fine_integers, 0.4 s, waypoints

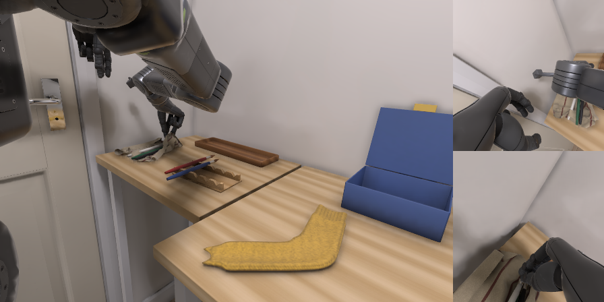R 670 -280 52, 9 8 -99, 71 -71 1, 0, tips 15 42 125, 24 48 125, 5 50 127, -10 43 56, -22 41 51. L 518 -118 262, 0 1 -100, -100 -5 0, 38, tips 15 -20 125, 23 -74 126, 6 -73 126, -10 -40 66, -21 -39 60. Base. Camera -242 -285 273, 93 -22 -30, -22 -97 3
66982,-27950,5180,-28599,-11846,-1837,0,1477,4167,12527,2395,4760,12487,489,4982,12700,-1043,4329,5561,-2191,4138,5105,51834,-11821,26193,-22677,21664,31,3827,1520,-2020,12471,2340,-7364,12560,636,-7329,12557,-976,-3992,6605,-2101,-3949,5966,0,0,0

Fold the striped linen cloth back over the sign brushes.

66760,-28268,5425,-28586,-11836,-1666,0,1611,5913,11889,2203,4238,12301,500,3922,12138,-1066,4367,5532,-2147,4136,5114,51837,-11813,26175,-22670,21683,38,3818,1486,-1956,12452,2330,-7409,12550,658,-7391,12593,-981,-3984,6597,-2077,-3951,5978,8,-2,-4
